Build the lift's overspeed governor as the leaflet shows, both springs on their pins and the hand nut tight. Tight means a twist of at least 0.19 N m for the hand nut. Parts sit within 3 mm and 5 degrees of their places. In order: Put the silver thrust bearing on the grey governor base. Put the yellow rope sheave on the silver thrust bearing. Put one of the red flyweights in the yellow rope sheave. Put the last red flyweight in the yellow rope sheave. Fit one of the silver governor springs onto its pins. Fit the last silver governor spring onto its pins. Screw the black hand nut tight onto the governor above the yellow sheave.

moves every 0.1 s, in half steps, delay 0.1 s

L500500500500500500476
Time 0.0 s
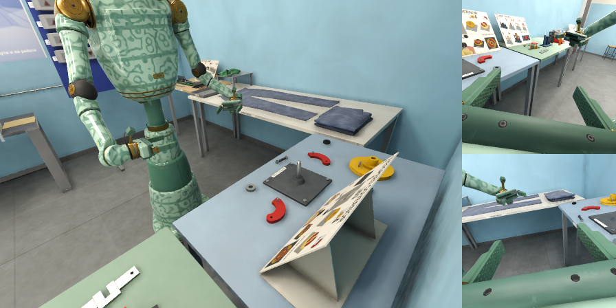C530 R427598454578507563563492423110e353542460 L487599538472507404405510529110e447550599

L500486500
L500466500500500500463
L500452500
L500448500
L500450502
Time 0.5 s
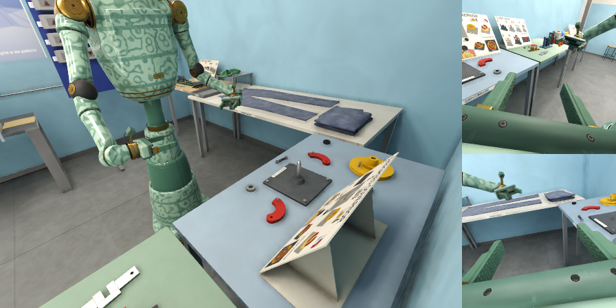C530 R427598454578507563563492423110e353542460 L488592538472507404405510529068e443550603

L500454502
L500468500
L500484500498500500503
L498496500
L500500500500500500495
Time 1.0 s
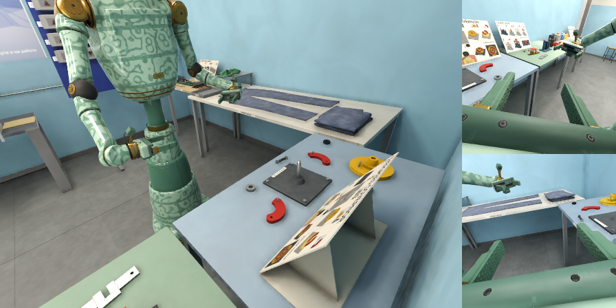C530 R427598454578507563563492423110e353542460 L487584538472507404405510529071e439550607

hold
hold
hold
B501502497
B503508489
B505516479
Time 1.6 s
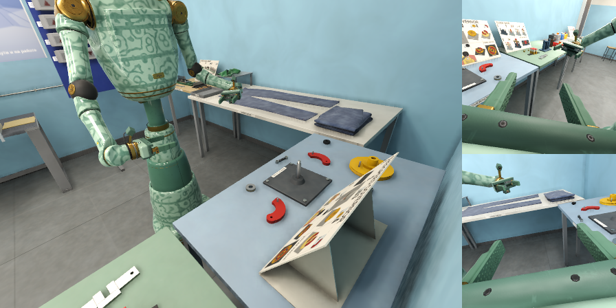C530 R427598454578507562563492422110e353542460 L488584537471507404405510529066e439550607

B508524468
B512531457
B515537447
B517543439
B520548432
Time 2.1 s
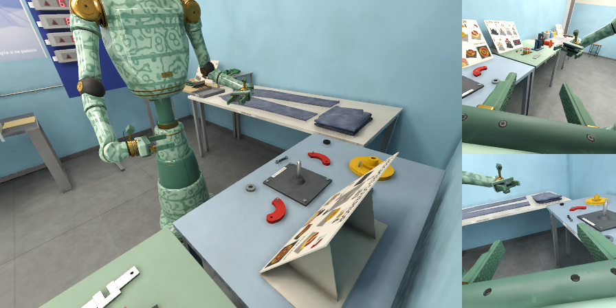C530 R428598455586507550550492414110e355542470 L500584529458507410410510543066e459550605

B522552426
B523556421
B524558419
L500500500 B525558418
B525558418
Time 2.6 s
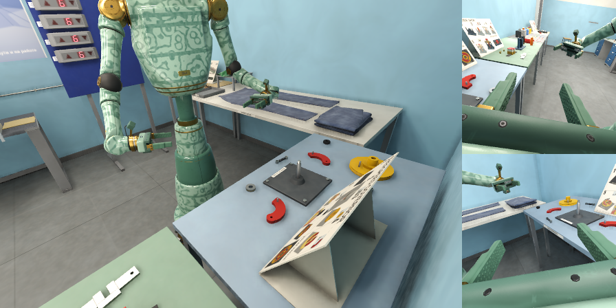C530 R430598457597508524525492403110e363542491 L520584508434507425426510566066e500550593

B524557421
B522554424
B520550429
B518546436
B516540444
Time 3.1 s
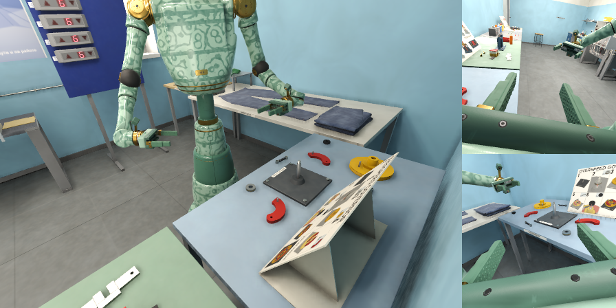C530 R432598458600508497497492400110e378542510 L532584482416507446447510584066e538550569

B514534452
B511527462
B507520473
B504511485
R497498504
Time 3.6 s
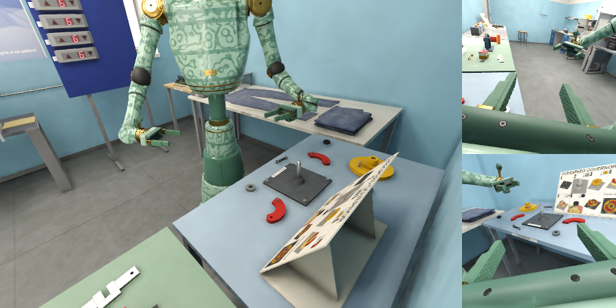C530 R433598458598508482483492402110e388542518 L536584468409507458459510591066e556550551

hold
hold
hold
hold
L502502500
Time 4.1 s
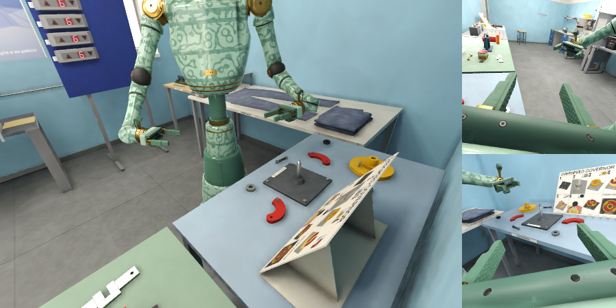C530 R433598458598508482483492402110e389542519 L536584467409507459459510591066e556550550

R500508500e496508499 L500508500e519502505
R498522500e494520499 L498520500e535510510
R500536500e492534499 L500534500e539522511
R500544500e495540493 L502546500e533530506
R500554500e505538483 L502554502e527534499
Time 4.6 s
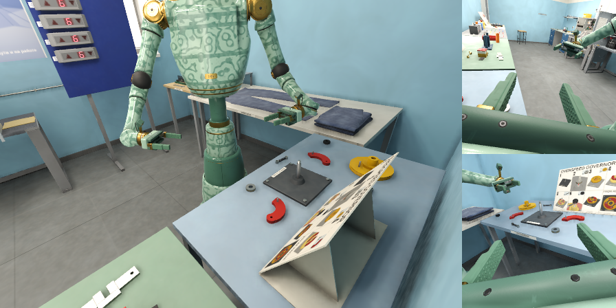C530 R433603459598508482483492402110e388546518 L535589467409507459460510591066e562552551

R498554500e507538483 L502552502e521534498
R500546500e501542494 L500546500e516536499
R500542500e496544501 L500544500e514536500
R500544502e493544503 L500542500e512536500
R500544500e493544503 L502542500e512538500
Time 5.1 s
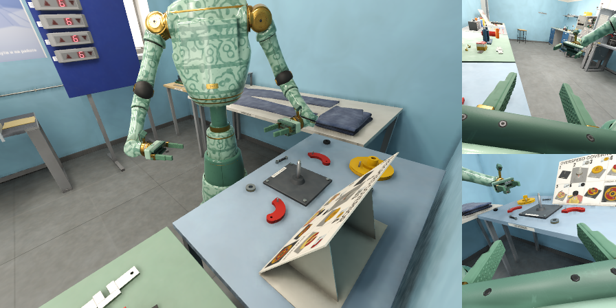C530 R433615459598507482483492402110e388557516 L535601468409507459460510591066e567561551

R500544500e493546503 L500542500e512538502
R500542500e491546507 L500542500e512538502
R500544502e493546505 L500544500e510538500
R500544502e494544501 L502544502e510538500
R500542500e493544503 L500542500e510536500
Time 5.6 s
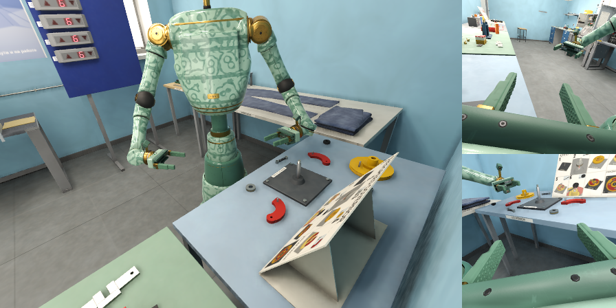C530 R433628459598507482483492402110e386569516 L535614468409507459460510591066e570572551

R500540498e491544503 L500542500e512536500
R500540500e489544506 L500540500e512536500
R500532500e481544513 L500534500e515534505
R498522502e479536517 L500522500e515524507
R498508500e488516508 Le513508504
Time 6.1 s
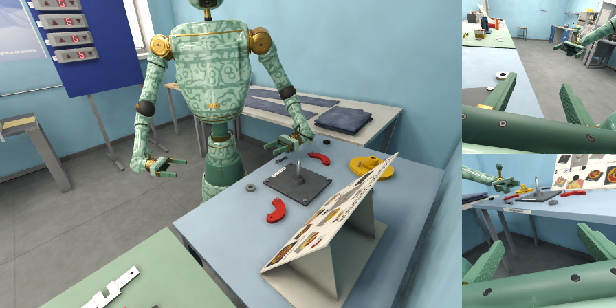C530 R433638458598507482483492402110e384581518 L535624467409507459460510591066e573581551

hold
hold
hold
hold
hold
L491500503496504497500
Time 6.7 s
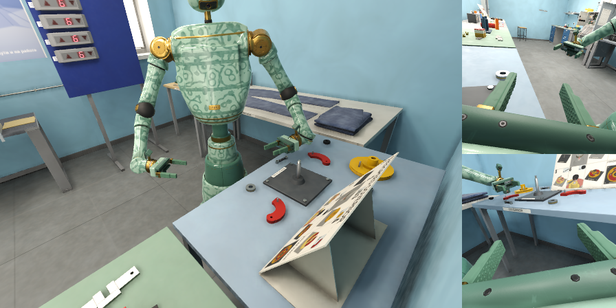C530 R433638458598508482483492402110e382583519 L535625468409507459460510591066e575582551

L469500505489514492500
L439500512476530486500
L413502519461546481500
L396504529447562477500
L385508541434578472500e484508430
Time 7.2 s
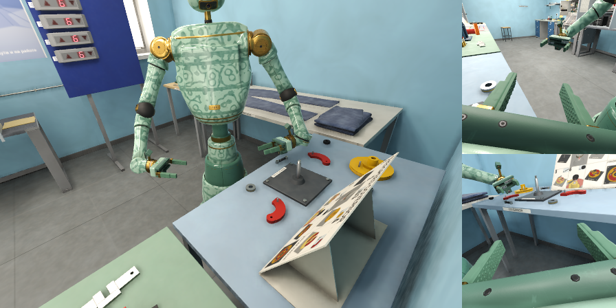C530 R433638458598507482483492402110e382583519 L524625470403510476480529594066e573584546

L390512550418592470500e484504418
L410522553407606472500e479500409
L439532546399618472500e474494402
L473538528395630472500e473486396
L507538497395640472500e472476392
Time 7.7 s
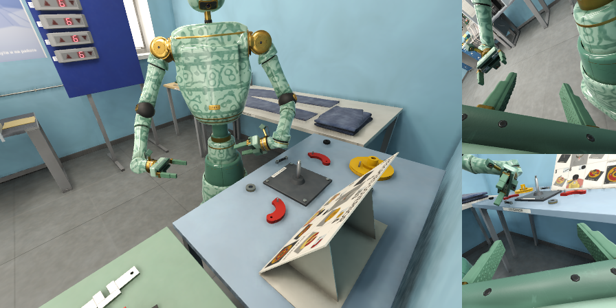C530 R433639458598507482483492402110e382583519 L499630481418543538555577532066e568585525

L537530460400646468500e472466394
L556510420409646462500e473458398
L564486389418644455500e474452404
L562458367428636447500e477446413
L553430357437624440500e479442421
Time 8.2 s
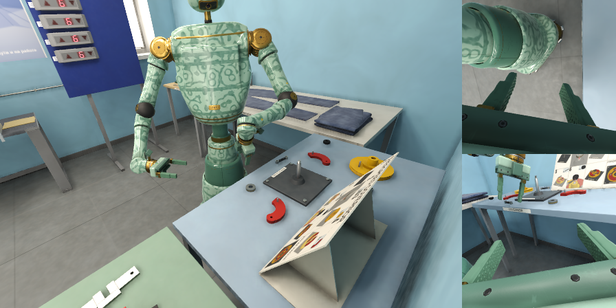C530 R433639458598507482483492402110e382583519 L508635468501595530525529408066e562576499

L540410363446606438500e481444434
L525402380454590439500e483448444
L513402403461572444500e487454457
L505414426470554452500e489462468
L501434449478536464500e492472476
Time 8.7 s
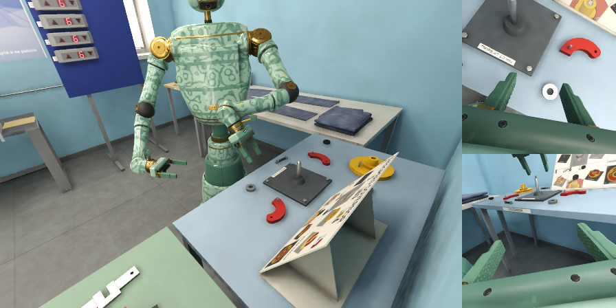C530 R433639458598507482483492402110e382583519 L517613436549578461442496419066e558562483

L499460471486520477500
L500482488
hold
hold
hold
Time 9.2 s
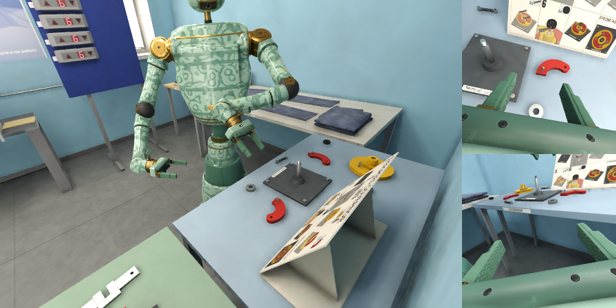C530 R433638458598507482483492402110e382583519 L517603428554563444428500430066e556558479

L500526502500500500500
L500554502
L502584502
L502602502
L500612502
